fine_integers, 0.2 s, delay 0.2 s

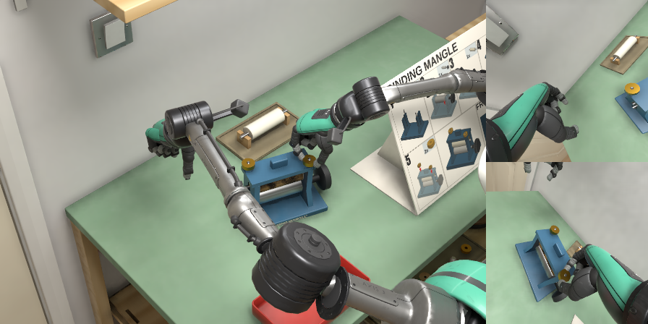R 563 38 952, -1 0 -100, 97 25 -1, 9, tips 16 29 123, 16 64 123, 6 43 71, -10 40 63, -21 39 57. L 684 276 1012, 0 0 -100, -96 29 0, 32, tips 15 -15 124, 15 -79 125, 6 -44 74, -10 -40 66, -22 -39 60. Base. Camera -108 850 1967, 52 -49 -70, -68 -74 1
56325,3832,95222,-19166,-24836,89,925,1606,2938,12286,1621,6376,12331,625,4349,7140,-979,4019,6340,-2141,3922,5724,68448,27630,101206,18688,-25226,-30,3195,1510,-1456,12414,1483,-7947,12519,636,-4356,7383,-979,-3992,6644,-2152,-3895,5996,0,0,0

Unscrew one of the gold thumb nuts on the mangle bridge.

56368,3862,95328,-19167,-24839,75,2107,1541,2182,12410,1472,7162,12572,622,4347,7414,-981,4024,6563,-2137,3924,5918,68430,27640,101219,18689,-25227,-26,3187,1515,-1466,12419,1481,-7953,12516,586,-4339,7433,-995,-4011,6604,-2131,-3897,6005,9,1,0
